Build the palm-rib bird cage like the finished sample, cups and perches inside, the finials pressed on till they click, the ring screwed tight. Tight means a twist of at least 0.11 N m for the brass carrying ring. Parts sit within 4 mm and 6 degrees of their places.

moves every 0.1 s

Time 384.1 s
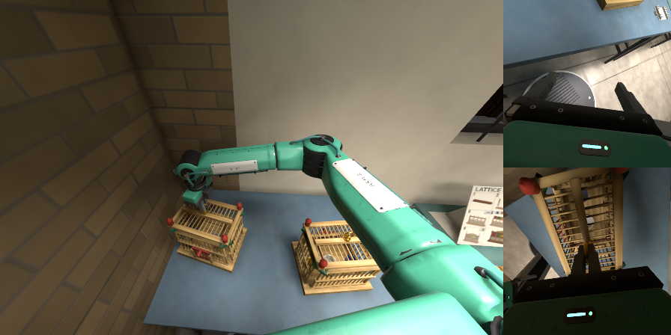C540 R452634343500600500531500595006e545568337 L491683240561569540574469441110e396625152 E490540

R501500499
R501501499
R501504499
R501507499500499500500
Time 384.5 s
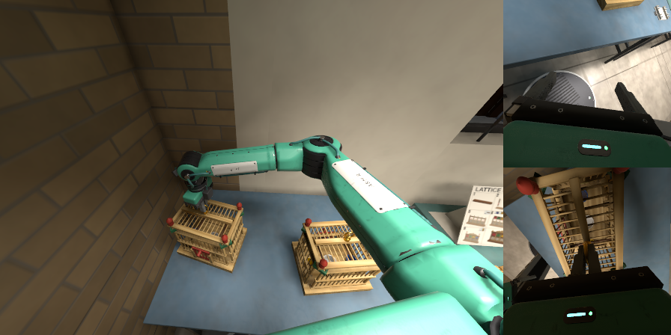C540 R452636343500600500531500595006e544569337 L491683240561569540574469441110e396625152 E490540

R501508499
R501508499
hold
hold
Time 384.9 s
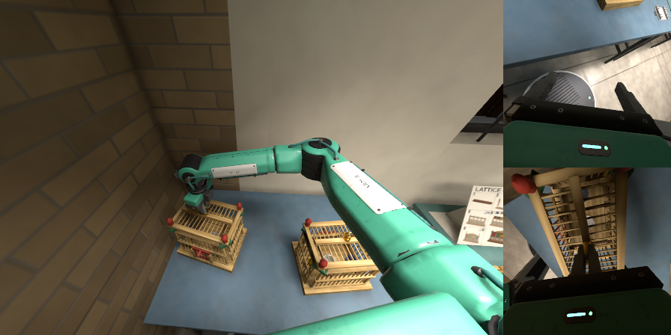C540 R452638343500600500530500595006e544570337 L491683240561569540574469441110e396625152 E490540

R501501499500523500500
R501501499500546500500
R501501499500554501500
R501501499500555501500
